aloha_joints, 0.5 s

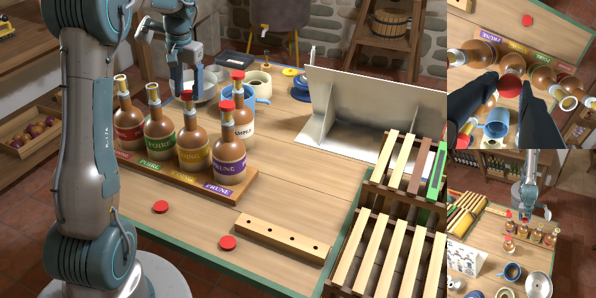R joints 10 18 94 5 67 9, 558 -77 274, 3 7 -100, 36 93 8, 41. Torso joints 89. Base. Camera -410 -293 829, 79 9 -61, 8 -100 -4
[0.181, 0.321, 1.637, 0.082, 1.170, 0.155, 0.46, 0.089, 0.000, 0.000, 0.000]

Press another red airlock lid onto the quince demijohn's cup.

[0.183, 0.319, 1.639, 0.086, 1.169, 0.150, 0.40, 0.089, 0.000, 0.000, 0.000]
